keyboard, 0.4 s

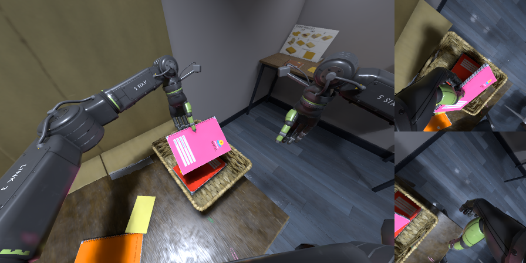R 276 352 306, -42 81 -41, 57 59 57, 80, tips 15 -1 124, 21 94 125, 4 94 125, -12 95 122, -27 96 107. L -14 366 366, 42 50 -75, 9 -85 -52, 2, tips 16 -47 123, 21 -64 125, 4 -63 125, -12 -61 121, -27 -61 109. Base. Head -8 46. Camera 1352, 0 72 69, 100 0 0

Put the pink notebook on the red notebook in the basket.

R> s1 L> s1 x2 B 0 0 0.1
